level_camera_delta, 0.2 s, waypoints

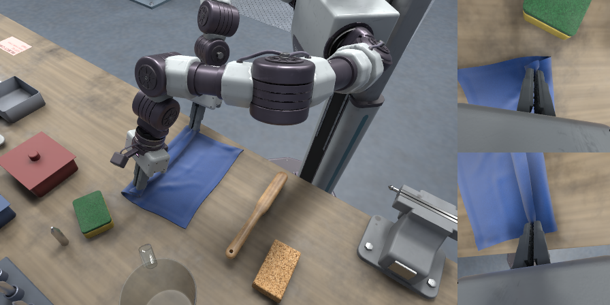R -73 622 606, -22 90 -38, -87 0 50, 4. L -190 622 407, -28 93 -23, -64 0 76, 5. Camera 652, 4 76 65, 100 -5 0

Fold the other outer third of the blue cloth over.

R504513498500500500502 L504513498500500500502
